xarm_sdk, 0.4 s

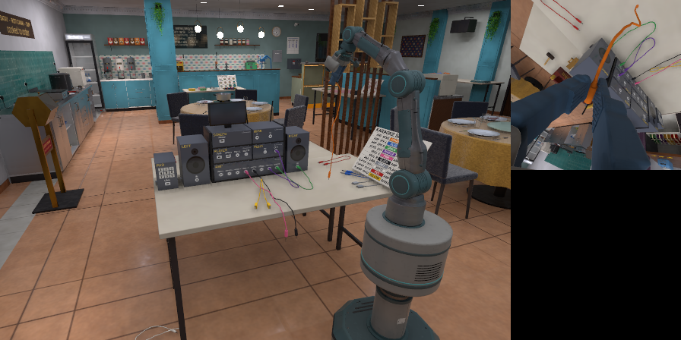R 540 146 1362, 44 13 -89, -59 78 -18, 10. Base. Camera -1006 892 1511, 91 -20 -36, -21 -98 -1
arm.set_servo_cartesian([539.6, 146.2, 1361.9, -168.8, 24.7, -138.2])
arm.set_gripper_position(90)
base.move(0.0, 0.0, 0.0)

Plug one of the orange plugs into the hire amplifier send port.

arm.set_servo_cartesian([539.5, 146.4, 1361.9, -168.8, 24.7, -138.1])
arm.set_gripper_position(47)
